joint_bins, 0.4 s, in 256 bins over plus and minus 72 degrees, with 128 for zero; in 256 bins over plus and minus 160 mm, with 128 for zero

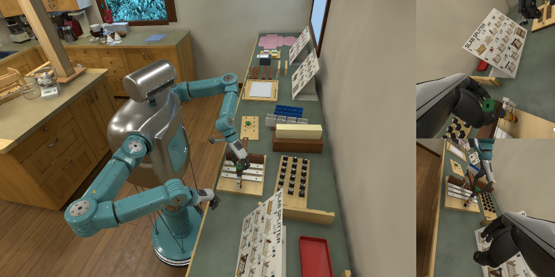R joints 63 95 -59 132 96 -51 -9, 358 -309 1074, 0 0 -100, 71 70 0, 33, tips 15 23 124, 22 70 125, 4 71 125. L joints 102 20 -104 111 58 -60 70, 445 -27 1040, -1 0 -100, -83 56 1, 27, tips 16 -25 124, 21 -69 125, 4 -67 125. Torso joints 367. Base. Camera 582 -832 1893, -25 73 -63, 96 25 -9

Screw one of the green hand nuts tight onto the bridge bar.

128 128 128 128 128 128 128 86 128 128 128 128 128 128 128 128 128 128 132 127 124 141 144 95 33 128 125 127 128 129 127 128 128 128 128 128 128 128
